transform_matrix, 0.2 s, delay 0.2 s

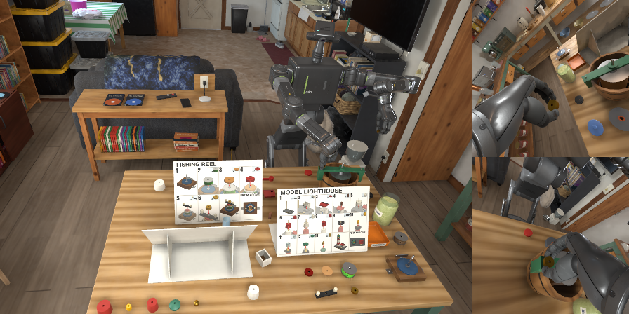R 508 -67 208, -1 1 -100, -86 51 1, 22, tips 15 29 125, 24 65 126, 7 67 126, -10 40 66, -21 39 60. L 422 248 354, 2 0 -100, -100 -5 -2, 19, tips 15 -28 124, 23 -63 125, 6 -62 125, -10 -43 56, -22 -42 51. Base. Camera 1709 -743 1161, -80 15 -58, 14 99 6
right matrix: -0.515 -0.857 -0.006 0.508 -0.857 0.515 0.009 -0.067 -0.005 0.010 -1.000 0.208; gripper: 0.022; thumb: 0.015 0.029 0.125; index: 0.024 0.065 0.126; middle: 0.007 0.067 0.126; ring: -0.010 0.040 0.066; little: -0.021 0.039 0.060
left matrix: 0.053 -0.998 0.018 0.422 -0.999 -0.053 0.003 0.248 -0.002 -0.019 -1.000 0.354; gripper: 0.019; thumb: 0.015 -0.028 0.124; index: 0.023 -0.063 0.125; middle: 0.006 -0.062 0.125; ring: -0.010 -0.043 0.056; little: -0.022 -0.042 0.051
base: 0.000 0.000 0.000

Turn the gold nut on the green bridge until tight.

right matrix: -0.632 -0.775 -0.011 0.508 -0.775 0.632 0.006 -0.068 0.002 0.012 -1.000 0.209; gripper: 0.004; thumb: 0.016 0.038 0.122; index: 0.023 0.058 0.124; middle: 0.006 0.060 0.124; ring: -0.010 0.040 0.063; little: -0.021 0.039 0.058
left matrix: 0.053 -0.998 0.018 0.422 -0.999 -0.053 0.005 0.247 -0.004 -0.019 -1.000 0.354; gripper: 0.004; thumb: 0.016 -0.042 0.120; index: 0.022 -0.055 0.123; middle: 0.006 -0.057 0.123; little: -0.022 -0.041 0.051
